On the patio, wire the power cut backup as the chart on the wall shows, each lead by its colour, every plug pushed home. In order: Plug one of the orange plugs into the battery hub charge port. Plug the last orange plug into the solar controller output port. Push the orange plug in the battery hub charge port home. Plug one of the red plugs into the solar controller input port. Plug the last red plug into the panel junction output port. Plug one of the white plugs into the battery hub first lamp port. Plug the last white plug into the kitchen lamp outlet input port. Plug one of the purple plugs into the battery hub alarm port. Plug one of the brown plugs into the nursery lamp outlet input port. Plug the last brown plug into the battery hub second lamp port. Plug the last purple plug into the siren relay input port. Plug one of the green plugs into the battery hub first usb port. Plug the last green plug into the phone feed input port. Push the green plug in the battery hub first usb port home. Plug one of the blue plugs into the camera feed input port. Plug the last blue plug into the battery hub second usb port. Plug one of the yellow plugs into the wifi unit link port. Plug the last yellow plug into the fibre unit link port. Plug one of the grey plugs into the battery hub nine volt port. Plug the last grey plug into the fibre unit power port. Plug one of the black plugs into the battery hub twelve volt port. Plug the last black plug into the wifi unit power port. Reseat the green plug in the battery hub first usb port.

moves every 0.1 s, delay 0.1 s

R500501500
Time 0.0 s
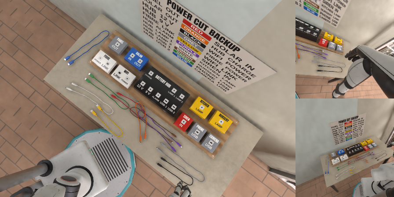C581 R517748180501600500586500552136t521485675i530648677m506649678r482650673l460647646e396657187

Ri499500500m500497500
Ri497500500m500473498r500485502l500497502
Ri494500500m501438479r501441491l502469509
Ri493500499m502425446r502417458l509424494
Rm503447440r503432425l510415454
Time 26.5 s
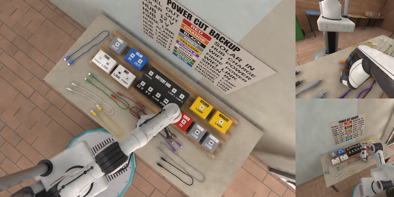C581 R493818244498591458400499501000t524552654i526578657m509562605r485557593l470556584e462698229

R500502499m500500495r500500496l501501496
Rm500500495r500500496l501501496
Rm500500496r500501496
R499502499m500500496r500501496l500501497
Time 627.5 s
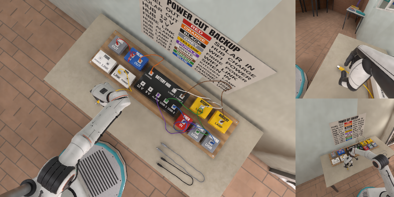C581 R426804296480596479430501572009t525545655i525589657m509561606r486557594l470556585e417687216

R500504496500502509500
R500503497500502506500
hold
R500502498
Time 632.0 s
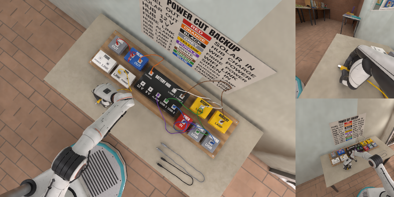C581 R421819300468593480434494574000t524551655i526581658m509561605r486557594l470556585e423700224

R500501499r500500496l501501496
Rt501507497i502493497m500500495r500500496l501501496
Ri501493497m500500495r500500496
Rm500500496r500501496l500501497
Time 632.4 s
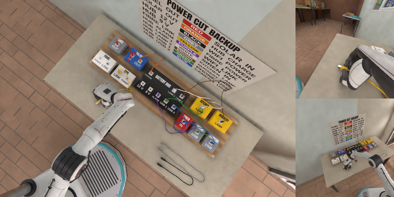C581 R421819299469593480434494574000t525552653i526580656m509561600r486557589l470557580e423700224

R500502500m500500496r500501496l500501497
Rm500500496r500501496l500501497
R500502499m500500496r499501496l500501497
Rm500501497r499501497l500501497
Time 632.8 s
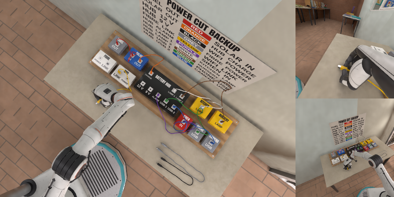C581 R421819300468593480434494575000t525552654i526580656m509561594r486558584l470558576e423700224

hold
Rm500502498r500502498l500501498
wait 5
R500501499
hold
hold
hold
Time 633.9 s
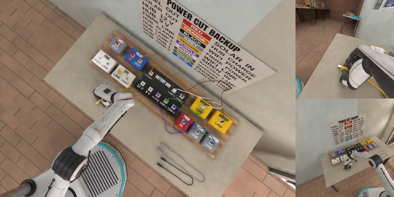C581 R421819299469593480434494574000t525552654i526580656m509563590r486560580l469560572e423700224

R500499500
R500498500
R500495500
R500492499
R500489499
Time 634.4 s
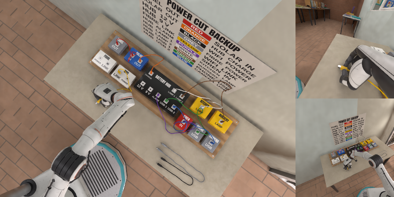C581 R422817300469593480434494574000t525552654i526580656m509563590r486560580l469560572e423699223

R499486499
R499484500499500500500
R499482500
R500482499
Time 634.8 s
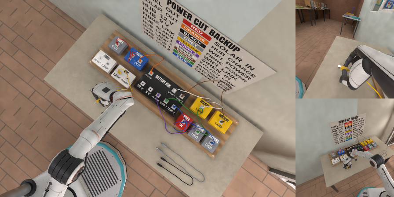C581 R421811300469593479434494575000t525552654i526580656m509563590r486560580l469560572e421696222

R500481499
R500482500
R500484499
R501488499
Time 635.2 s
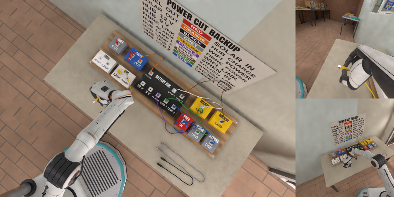C581 R421802300469593479434494575000t525552654i526580656m509563590r486560580l469560572e420692219

R500493499
R500496500
hold
hold
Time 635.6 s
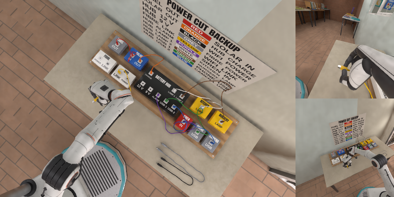C581 R422799300469593479434494575000t525552654i526580656m509563590r486560580l469560572e419690218

hold
B502504500
B508514500
B516528500
B523539499
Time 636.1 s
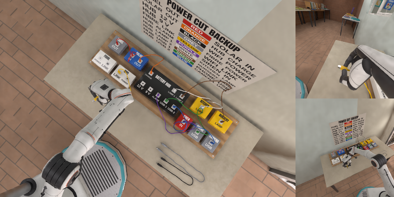C581 R422799302469593479434494575000t525552654i526580656m509563590r486560580l469560572e419690221

B526543499
B525541499
B519533500
B512521500
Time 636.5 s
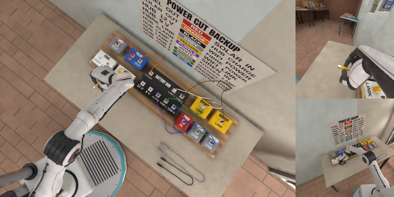C581 R422799323469593479434495575000t525552654i526580656m509563590r486560580l469560572e419690241

hold
R500500497
hold
hold
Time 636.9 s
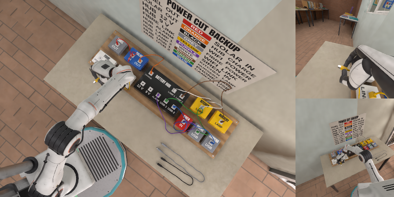C581 R422799328469593479434495575000t525552654i526580656m509563590r486560580l469560572e419690247

hold
hold
R500496500500500499500t501508497i502492497m500501499r499501499
R501490501500500497500
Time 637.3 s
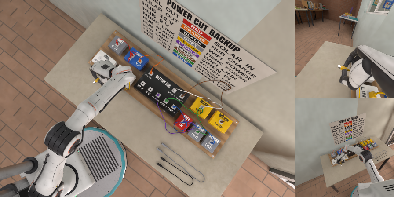C581 R422799328469593479434495575000t525552654i526580656m509563590r486560580l469560572e419690247

R501482504499499495500t501509496i502491496
R500476506499499494500
R501472507499499493500
R502471507499499492500
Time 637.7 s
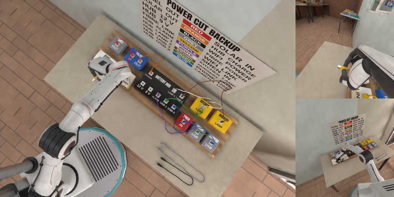C581 R423790331476594478433500574000t524552654i527579656m509564589r485561579l469560572e416687245

R503470508499500491500
R504467510499501490500
R506467511498501490500
R506467512498502489500
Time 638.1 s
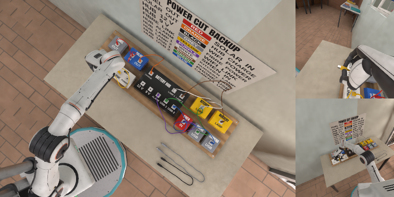C581 R425776335489596476434511575000t524552654i527579656m509564589r485561579l469560572e411681243

R506469514498503488500
R506471516498504487500
R507472516498505487500
R507473515499506488500
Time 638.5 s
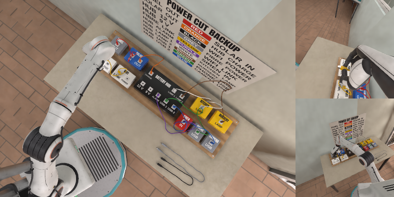C581 R429763341505596473442525577000t524552654i527579656m509564589r485561579l469560572e407680243

R508473515500507488500
R508472516500508487500
R508473516501509487500
R507477516501510487500
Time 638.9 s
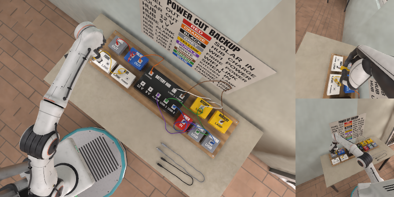C581 R433750348518594471457535583000t524552654i527579656m509564589r485561579l469560572e403681245

R508483515501510488500
R508488515501511489500
R509494514501511489500
R509499514501511489500
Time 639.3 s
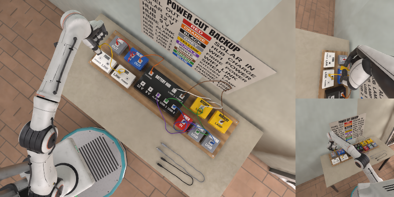C581 R437742355528590468478539589000t524552654i527579656m509564589r485561579l469560572e401683249

R509501513501511489500
R507502512501511490500
R507502512502511490500
R508502512503511490500
